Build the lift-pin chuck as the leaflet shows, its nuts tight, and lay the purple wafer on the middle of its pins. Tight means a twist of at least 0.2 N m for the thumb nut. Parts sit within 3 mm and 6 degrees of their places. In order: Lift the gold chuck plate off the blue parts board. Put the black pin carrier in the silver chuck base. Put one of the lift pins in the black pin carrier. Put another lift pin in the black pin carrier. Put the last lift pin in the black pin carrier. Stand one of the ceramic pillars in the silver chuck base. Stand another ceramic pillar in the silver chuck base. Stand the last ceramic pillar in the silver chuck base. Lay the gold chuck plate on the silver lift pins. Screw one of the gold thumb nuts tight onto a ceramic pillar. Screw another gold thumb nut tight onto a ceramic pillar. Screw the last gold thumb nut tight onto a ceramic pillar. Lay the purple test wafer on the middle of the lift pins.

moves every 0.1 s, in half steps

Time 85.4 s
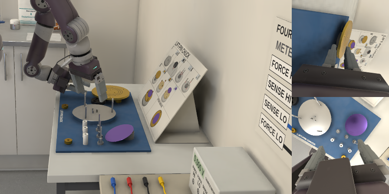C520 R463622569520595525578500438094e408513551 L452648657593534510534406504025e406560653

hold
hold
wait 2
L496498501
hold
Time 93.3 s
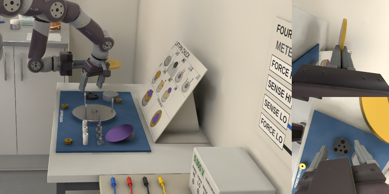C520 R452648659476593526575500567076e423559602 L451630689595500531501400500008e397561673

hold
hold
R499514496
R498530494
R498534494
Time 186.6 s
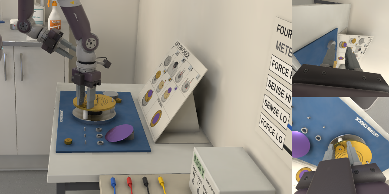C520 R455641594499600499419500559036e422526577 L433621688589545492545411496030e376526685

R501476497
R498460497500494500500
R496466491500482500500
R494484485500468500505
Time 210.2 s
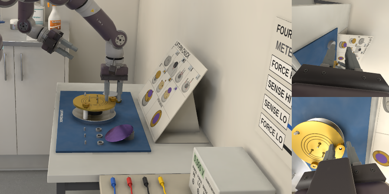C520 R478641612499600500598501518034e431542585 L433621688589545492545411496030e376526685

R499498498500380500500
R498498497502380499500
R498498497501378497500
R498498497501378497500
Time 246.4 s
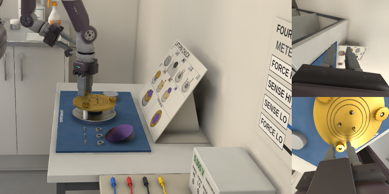C520 R451641623499600500469500405034e418525605 L428621717589545492545411496030e372526714

R499498498499378498500
R499500498499378498500
R499500498500380500500
R499498498500380500500
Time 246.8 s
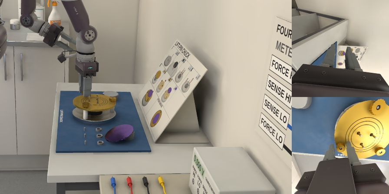C520 R451641623499600500555501416034e418526606 L428621717589545492545411496030e372526714

R498498497500378500500
R498498497500378500500
R499498498500380500500
R499498498501380497500
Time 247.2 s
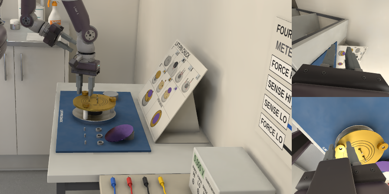C520 R451641623499600500598501479034e418526605 L428621717589545492545411496030e372526714

R498498497501378497500
R498498497500378500500
R499498498500380500500
R499500498500380500500
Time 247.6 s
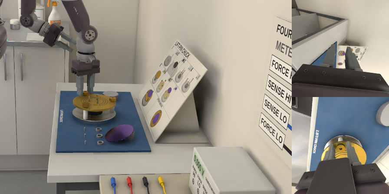C520 R451641623499600500570501572034e418526605 L428621717589545492545411496030e372526714

R499500498501380497500
R499498498502378499500
R498498497500386500500
R498498497500428500500
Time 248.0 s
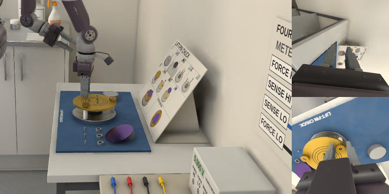C520 R451641623499600500490500599034e418526605 L428621717589545492545411496030e372526714

hold
R499498498
hold
R499498498502508499466
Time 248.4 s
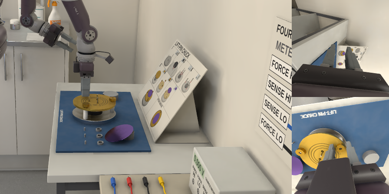C520 R451641623499600500478500598034e418526605 L428621717589545492545411496030e372526714

R498498497500550500500
R498498497500594500500
R498498497500616500500
R498498497500620500500
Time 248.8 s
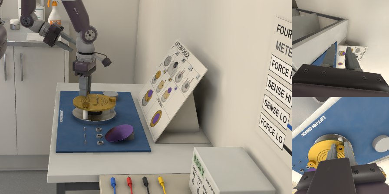C520 R451641623499600500535500594023e418526605 L428621717589545492545411496030e372526714

R498498497500622500500
R498498497500622500500
R498498497501622502500
R498498497501622502500
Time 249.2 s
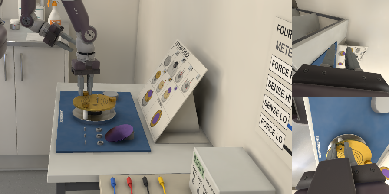C520 R451641623500600500595500531023e418525605 L428621717589545492545411496030e372526714

R498498497501620502500
R498498497501620502500
R498498497501622502500
R498498497499622503500
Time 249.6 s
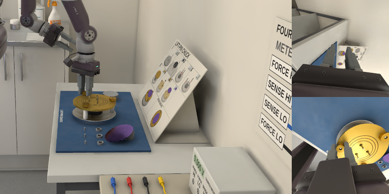C520 R451641623500600500584500445023e418525605 L428621717589545492545411496030e372526714

R498498497501620502500
R498498497501620502500
R498498497501622502500
R498498497501622502500
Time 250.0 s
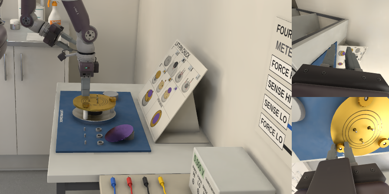C520 R451641623500600500510500400023e418526606 L428621717589545492545411496030e372526714

R498498497501622502500
R498498497501620502500
R498498497500620500500
R498498497500622500500
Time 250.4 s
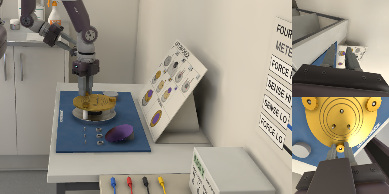C520 R451641623499600500429499430023e418526606 L428621717589545492545411496030e372526714

R498498497500622500500
R498498497500620500500
R498498497500620500500
R498498497500622500500
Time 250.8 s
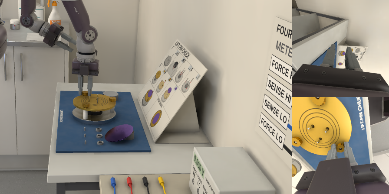C520 R451641623499600500401499512023e418526606 L428621717589545492545411496030e372526714

R499498498500622500500
R499498498500612500500
R499498498500572500500
hold
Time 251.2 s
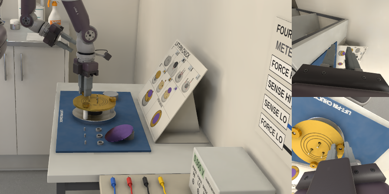C520 R451641623499600500436500577023e418526606 L428621717589545492545411496030e372526714

hold
hold
R499498498500452500511
R499498498500402500500
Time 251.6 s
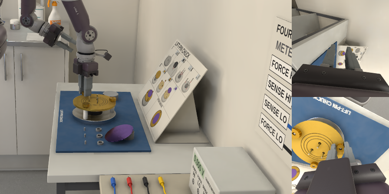C520 R451641623499600500427500569025e418526606 L428621717589545492545411496030e372526714

R499498498500382500500
R498498497500380500500
R498498497502380499500
R498500497502380499500
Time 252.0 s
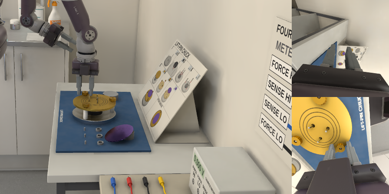C520 R451641623500600500401500488034e418525605 L428621717589545492545411496030e372526714

R498500497500382500500
R498498497500382500500
R499498498500380500500
R499498498500380500500
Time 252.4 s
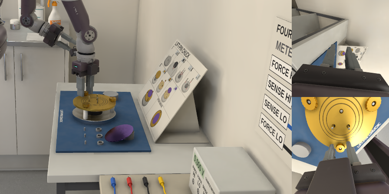C520 R451641623499600501437500422034e418526605 L428621717589545492545411496030e372526714

R499498498500380500500
R499498498499382498500
R498500497499382498500
R498500497500380500500
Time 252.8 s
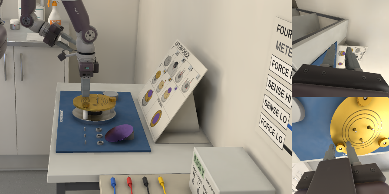C520 R451641623499600500530500405034e418526606 L428621717589545492545411496030e372526714

R499498498500380500500
R499498498500380500500
R499498498500380500500
R498498497502382499500
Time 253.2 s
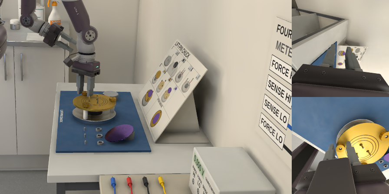C520 R451641623499600500588501453034e418526605 L428621717589545492545411496030e372526714

R498498497502382499500
R498498497499380498500
R499498498499380498500
R499498498500382500500
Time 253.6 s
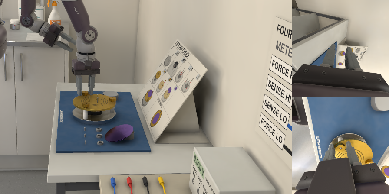C520 R451641623499600500592501539034e418526605 L428621717589545492545411496030e372526714

R499500498502382499500
R499500498502388499500
R498498497499428498500
hold
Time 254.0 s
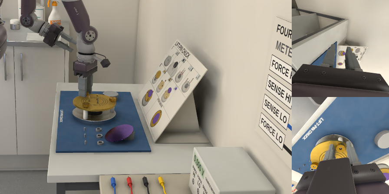C520 R451641623499600500532500595034e418526605 L428621717589545492545411496030e372526714

hold
hold
R497498499503548501466
R497498499503598501500
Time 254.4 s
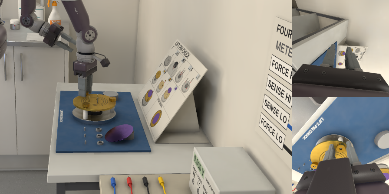C520 R451641623499600500542500591025e418526605 L428621717589545492545411496030e372526714

R499500498500618500500
R498500497500618500500
R498500497501618502500
R498500497501618502500
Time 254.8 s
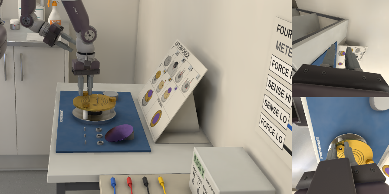C520 R451641623500600500597500526023e418526605 L428621717589545492545411496030e372526714

R498498497501618502500
R498498497501618502500
R498498497499620503500
R498498497499620503500
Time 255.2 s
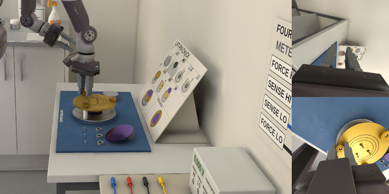C520 R451641623500600500582500442023e418526606 L428621717589545492545411496030e372526714

R498498497501618502500
R496498498501618502500
R496498498501618502500
R496498498501618502500
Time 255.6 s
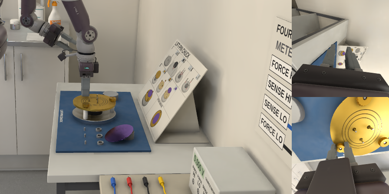C520 R451641623499600500508500400023e418526606 L429621717589545492545411496030e372526714

R496498498501618502500
R496498498501620502500
R496498498503620501500
R496498498502618499500
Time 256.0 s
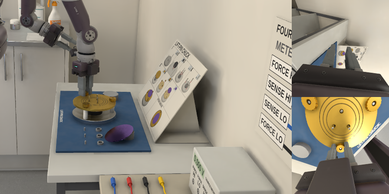C520 R451641623499600500429499430023e418526606 L429621717589545492545411496030e372526714

R497498499500618500500
R497498499501618502500
R497498499501620502500
R499498498500612500500
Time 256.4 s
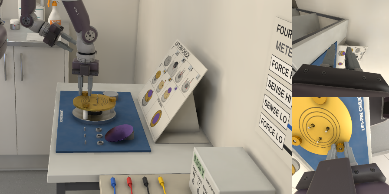C520 R451641623499600500400499509023e418526606 L428621717589545492545411496030e372526714

R498498497500572500500
R498498497500528500500
hold
hold
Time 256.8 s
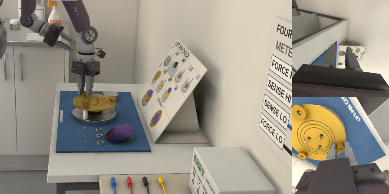C520 R451641623499600500408499540024e418526606 L428621717589545492545411496030e372526714

R499498498500522500500
R499498498500540500500
R499498498502530499500
hold
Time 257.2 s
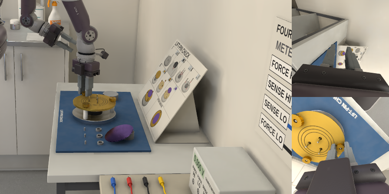C520 R451641623499600500417499556023e418526606 L428621717589545492545411496030e372526714

R498498497500502500500
hold
hold
R498498497500500500513
hold
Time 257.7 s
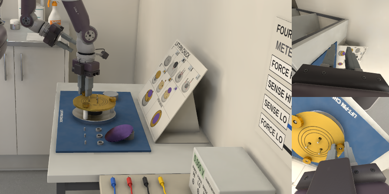C520 R451641623499600500418499557028e418526606 L428621717589545492545411496030e372526714

hold
hold
R499496498
R499486498
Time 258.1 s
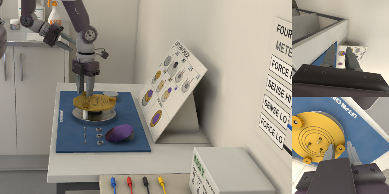C520 R451641623499600500418499557036e418525605 L428621717589545492545411496030e372526714

R499470498
R497452499
R497440499
R499448498
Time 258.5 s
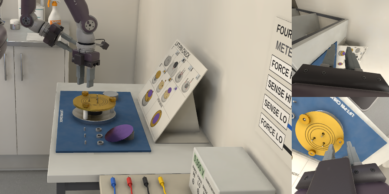C520 R451631623500600500418499557036e415519604 L428621717589545492545411496030e372526714

R498462497
R501480497
hold
hold
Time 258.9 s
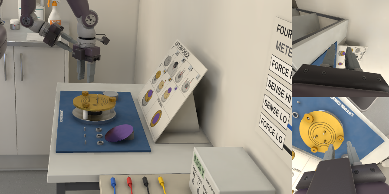C520 R451628623499600500418499557036e413516603 L429621717589545492545411496030e372526714

R496498498
hold
B500493500
B500480500
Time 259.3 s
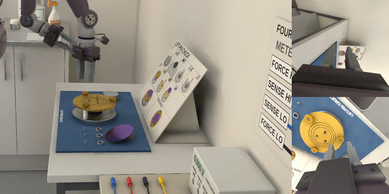C520 R451627622499600500417500556036e413516602 L429621716589545492545411497030e372526713

B500466500
B500455500
B499446501
B499439501
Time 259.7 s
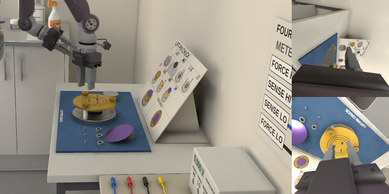C520 R455628600499600500417499556036e416516584 L432620694589545492545411496030e375526695

B500437500
B500439500
B500443500
B499451500
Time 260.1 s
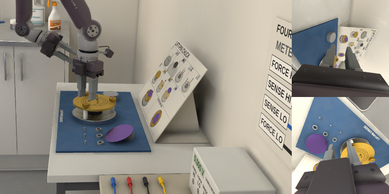C520 R458627578499600500417499556036e420516559 L435620672589545492545411496030e378526670

B499461500
B500474500
B500488500
hold
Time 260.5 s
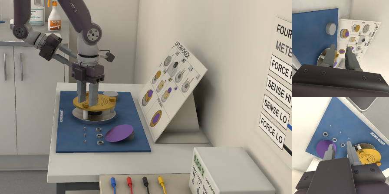C520 R460627566499600501417499556036e421516547 L437620660589545493545411496030e380526658

hold
hold
hold
hold
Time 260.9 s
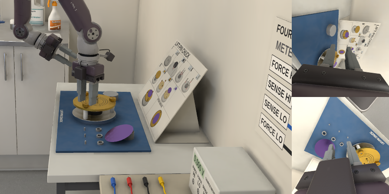C520 R460627567499600500417499556036e421516547 L437621661589545492545411496030e380526658

hold
hold
hold
R497488499
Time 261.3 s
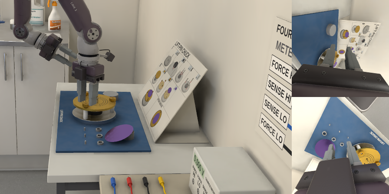C520 R460627567499600500417499556036e421516547 L437621661589545492545411496030e380526658

R498478497
R498482497
hold
hold
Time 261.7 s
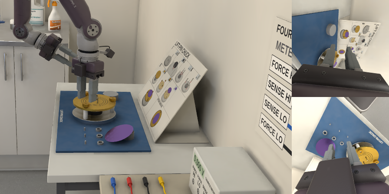C520 R459625567499600500417499556036e420514547 L437621661589545492545411496030e380526658

hold
R502498496
R514500493500494493500
R540500487499486484500
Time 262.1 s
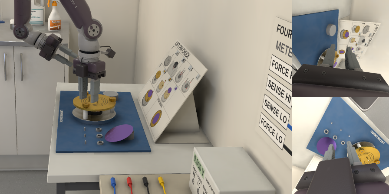C520 R461625567501600500416501555036e420514546 L437621661589545492545411496030e380526658

R571500483497478475500
R601496477495468465500
R625490477494456456500
R642480480492444447500
